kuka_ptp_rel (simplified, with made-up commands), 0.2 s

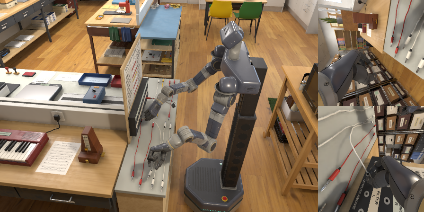R joints 9 40 -59 85 27 -50 -50, 559 91 104, 70 -1 -71, 2 100 0, 0, tips 15 36 124, 17 58 125, 7 43 71, -10 40 63, -21 39 57. L joints 55 29 -4 103 25 -80 -79, 446 563 189, 25 66 -71, -93 36 1, 13, tips 16 -27 124, 16 -66 125, 7 -43 74, -9 -40 66, -22 -39 60. Torso joints 665. Base. Camera 316 1390 1222, 9 -79 -61, -99 -11 -1

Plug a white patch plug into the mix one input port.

R: PTP_REL {A1 -0.08, A2 0.23, A3 0.10, A4 -0.28, A5 0.26, A6 0.08, A7 -0.14}
R: SET_index({index_x 0.6, index_y -0.9, index_z -0.4})
R: SET_middle({middle_x 0.0, middle_y 0.1, middle_z -2.5})
R: SET_ring({ring_x 0.1, ring_y 0.1, ring_z -2.5})
R: SET_little({little_x 0.0, little_y 1.0, little_z -1.3})
